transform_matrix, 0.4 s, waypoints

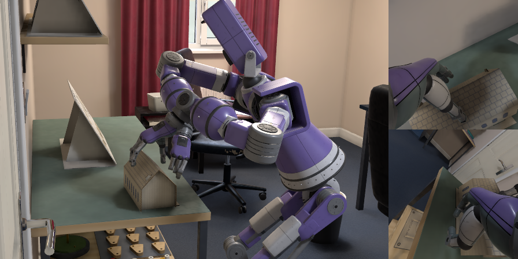R 399 141 854, 24 0 -97, 14 99 4, 12, tips 16 27 110, 17 66 110, 7 44 68, -10 40 61. L 499 220 945, 8 -16 -98, -98 -17 -6, 83, tips 13 -3 127, 21 -102 125, 3 -99 127, -12 -106 122. Base. Camera 638 1829 1460, -17 -95 -25, -99 16 3
right matrix: -0.960 0.139 0.242 0.399 0.144 0.990 0.002 0.141 -0.239 0.037 -0.970 0.854; gripper: 0.012; thumb: 0.016 0.027 0.110; index: 0.017 0.066 0.110; middle: 0.007 0.044 0.068; ring: -0.010 0.040 0.061
left matrix: 0.154 -0.984 0.085 0.499 -0.972 -0.166 -0.163 0.220 0.175 -0.057 -0.983 0.945; gripper: 0.083; thumb: 0.013 -0.003 0.127; index: 0.021 -0.102 0.125; middle: 0.003 -0.099 0.127; ring: -0.012 -0.106 0.122
base: 0.000 0.000 0.000

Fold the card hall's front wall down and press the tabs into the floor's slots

right matrix: -0.961 0.139 0.239 0.403 0.143 0.990 -0.001 0.083 -0.237 0.033 -0.971 0.892; gripper: 0.034; thumb: 0.015 0.013 0.110; index: 0.015 0.080 0.110; middle: 0.006 0.044 0.074; ring: -0.010 0.040 0.066
left matrix: 0.155 -0.984 0.090 0.495 -0.972 -0.168 -0.163 0.257 0.175 -0.062 -0.983 1.018; gripper: 0.096; thumb: 0.015 0.012 0.123; index: 0.021 -0.105 0.124; middle: 0.004 -0.105 0.126; ring: -0.012 -0.107 0.122
